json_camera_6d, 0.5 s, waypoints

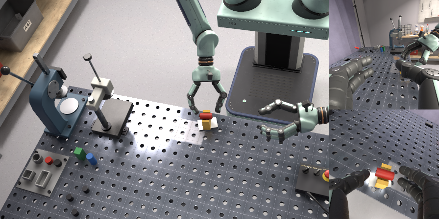R 171 -4 1663, 4 98 20, -100 4 -3, 67, tips 0 -45 177, 15 44 178, -15 44 178. L 358 40 1461, -96 10 27, 7 -82 57, 52, tips 0 38 176, 15 -37 178, -15 -36 178. Camera 1492, -17 -55 -82
{"right": {"position": [0.171, -0.004, 1.663], "rotation": [0.037, 0.199, -0.979, -0.999, 0.043, -0.029], "gripper": 0.067, "thumb": [0.000, -0.045, 0.177], "index": [0.015, 0.044, 0.178], "middle": [-0.015, 0.044, 0.178]}, "left": {"position": [0.358, 0.040, 1.461], "rotation": [-0.276, -0.569, -0.775, 0.074, -0.816, 0.573], "gripper": 0.052, "thumb": [0.000, 0.038, 0.176], "index": [0.015, -0.037, 0.178], "middle": [-0.015, -0.036, 0.178]}}

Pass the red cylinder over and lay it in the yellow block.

{"right": {"position": [0.165, -0.088, 1.630], "rotation": [0.037, 0.200, -0.979, -0.999, 0.043, -0.029], "gripper": 0.090, "thumb": [0.000, -0.057, 0.177], "index": [0.015, 0.056, 0.178], "middle": [-0.015, 0.055, 0.178]}, "left": {"position": [0.359, 0.040, 1.461], "rotation": [-0.276, -0.569, -0.775, 0.074, -0.816, 0.573], "gripper": 0.052, "thumb": [0.000, 0.038, 0.176], "index": [0.015, -0.037, 0.178], "middle": [-0.015, -0.036, 0.178]}}
